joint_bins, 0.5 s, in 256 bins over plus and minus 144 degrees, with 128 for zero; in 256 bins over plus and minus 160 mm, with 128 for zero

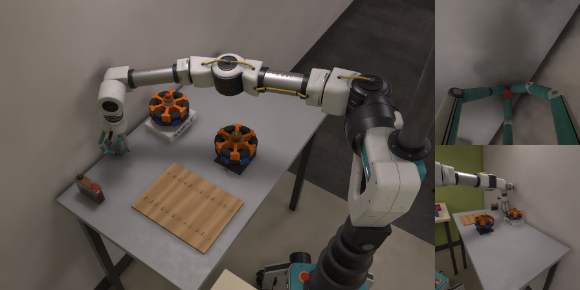R joints 89 22 -99 27 -89 73 -144, 805 -281 815, 15 -9 -98, 85 -49 18, 14, tips 0 -12 199, 12 6 199, -13 8 199. Torso joints 307. Base. Camera 371 617 1931, 6 -65 -76, -100 -8 0

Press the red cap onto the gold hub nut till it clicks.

136 141 124 157 125 135 165 0 128 128 128 128 128 128 128 128 128 129 128 128 128
